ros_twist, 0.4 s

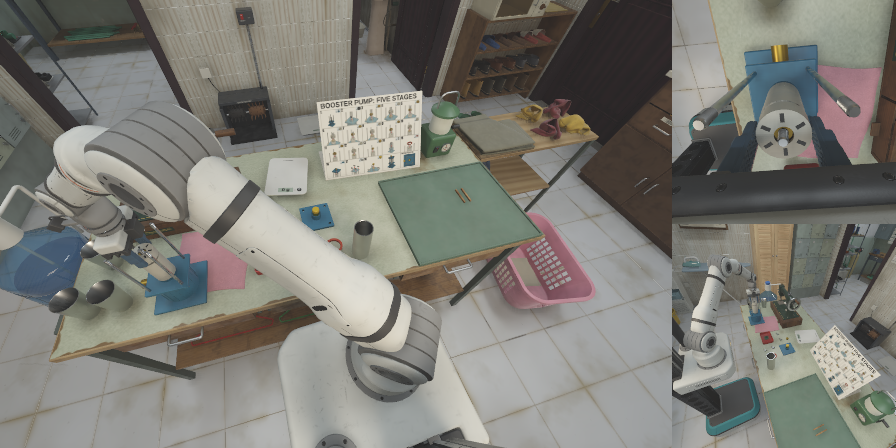R 452 495 219, 0 0 -100, 100 -4 0, 52. Base. Camera -7 129 801, 56 -17 -81, -30 -96 0

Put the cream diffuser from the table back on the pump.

twist: {linear: {x: 0.000, y: -0.002, z: -0.009}, angular: {x: 0.00, y: 0.00, z: 0.00}}
gripper: {position: 0.043}
cmd_vel: {linear: {x: 0.000, y: 0.000}, angular: {z: 0.000}}
